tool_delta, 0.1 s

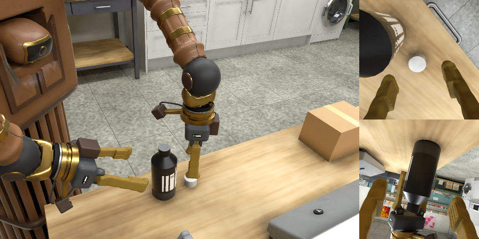R -79 416 427, 80 45 39, -43 0 90, 85. L 49 449 493, -1 100 1, 2 -1 100, 62. Camera 521, 2 57 82, 100 -4 0

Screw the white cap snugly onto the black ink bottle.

R501500505499497500500 L500500506501499499500
